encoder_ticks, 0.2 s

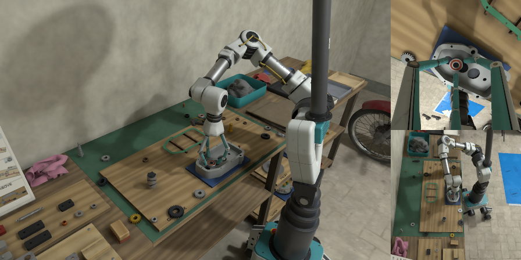R joints 133 5 -107 104 -62 71 14, 390 139 67, 0 0 -100, -24 -97 0, 46, tips 0 -29 199, 26 15 199, -25 15 199. Torso joints 187. Base. Camera -42 1008 872, 42 -71 -56, -85 -53 3
3561,2100,834,3227,1337,2858,2207,46,0,-29,199,26,15,199,-25,15,199,187,0,0,2048

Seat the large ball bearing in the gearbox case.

3558,2099,831,3230,1333,2854,2210,46,0,-29,199,26,15,199,-25,15,199,187,0,0,2048
